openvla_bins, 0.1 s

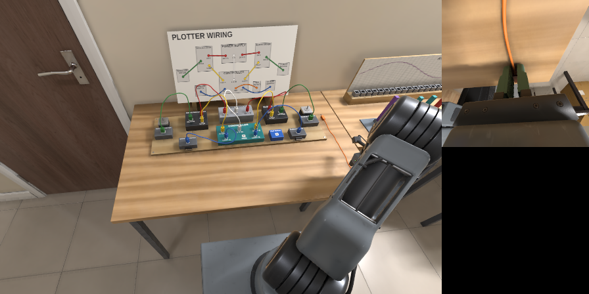R 505 109 775, 3 76 64, 98 -15 12, 11. Base. Head -7 52. Camera 693, 0 -62 -78

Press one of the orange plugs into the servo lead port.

127 126 119 129 125 129 0 128 128 128 128 128
